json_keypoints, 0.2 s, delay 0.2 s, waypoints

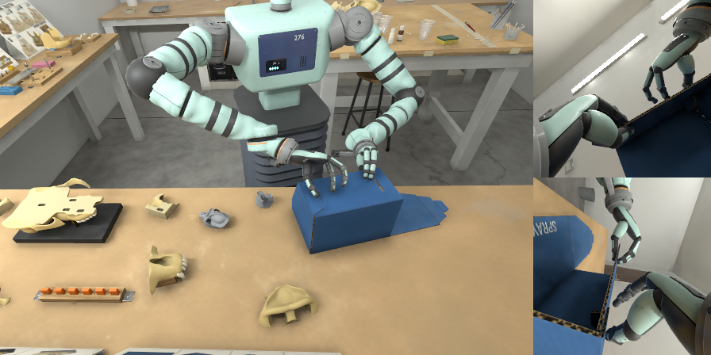R 542 -49 159, 83 14 -54, 4 95 31, 40, tips 5 6 104, 17 46 105, 3 71 105. L 517 65 141, 85 -42 -30, -33 0 -94, 0, tips 18 -35 103, 18 -46 105, 6 -49 106. Base. Camera 993 -299 655, -72 16 -67, 26 96 -4
{"right": {"points": [442.0, -65.3, 223.4, 540.6, -76.9, 149.7, 542.8, -20.2, 167.9], "thumb": [4.6, 6.5, 103.7], "index": [17.2, 46.0, 105.3], "middle": [3.2, 71.3, 105.3]}, "left": {"points": [414.4, 115.7, 177.5, 513.4, 64.7, 131.6, 520.1, 64.7, 150.5], "thumb": [18.0, -35.2, 102.6], "index": [17.6, -46.2, 104.7], "middle": [6.0, -48.8, 106.2]}, "base": [0.0, 0.0, 0.000]}

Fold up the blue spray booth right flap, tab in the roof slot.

{"right": {"points": [443.2, -71.2, 217.6, 541.6, -79.9, 143.7, 543.6, -25.9, 161.9], "thumb": [13.3, 9.8, 104.8], "index": [17.3, 46.7, 105.7], "middle": [3.1, 70.6, 105.4]}, "left": {"points": [418.2, 114.2, 175.9, 517.2, 63.6, 129.7, 524.0, 63.7, 148.5], "thumb": [22.2, -60.1, 88.2], "index": [16.4, -33.4, 98.8], "middle": [4.5, -34.9, 99.0]}, "base": [-0.1, 0.0, 0.000]}
